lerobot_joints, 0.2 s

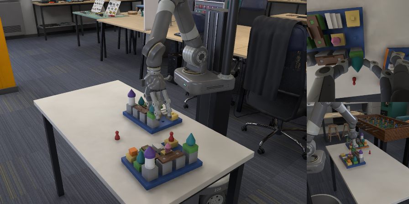R joints -9 21 35 113 -29 55 -62, 443 312 117, 3 5 -100, -15 99 5, 27, tips 0 -27 175, 30 94 176, 0 23 178, -30 94 176. Torso joints 630. Base. Camera 854 1399 684, -32 -85 -42, -94 35 0
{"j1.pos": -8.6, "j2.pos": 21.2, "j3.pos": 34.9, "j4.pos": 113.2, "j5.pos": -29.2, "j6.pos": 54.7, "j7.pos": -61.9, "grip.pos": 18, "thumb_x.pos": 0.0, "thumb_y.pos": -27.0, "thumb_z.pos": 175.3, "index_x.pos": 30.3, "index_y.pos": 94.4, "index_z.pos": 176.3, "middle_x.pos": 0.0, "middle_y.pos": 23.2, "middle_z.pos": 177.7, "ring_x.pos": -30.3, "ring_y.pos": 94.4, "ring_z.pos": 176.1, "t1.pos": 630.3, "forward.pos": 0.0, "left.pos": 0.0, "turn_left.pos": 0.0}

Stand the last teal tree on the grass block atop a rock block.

{"j1.pos": -8.6, "j2.pos": 21.2, "j3.pos": 34.9, "j4.pos": 113.2, "j5.pos": -29.2, "j6.pos": 54.7, "j7.pos": -62.0, "grip.pos": 8, "thumb_x.pos": 0.0, "thumb_y.pos": -22.5, "thumb_z.pos": 173.8, "index_x.pos": 30.3, "index_y.pos": 94.0, "index_z.pos": 176.4, "middle_x.pos": 0.0, "middle_y.pos": 16.7, "middle_z.pos": 175.7, "ring_x.pos": -30.3, "ring_y.pos": 94.1, "ring_z.pos": 176.2, "t1.pos": 630.2, "forward.pos": 0.2, "left.pos": 0.0, "turn_left.pos": 0.0}
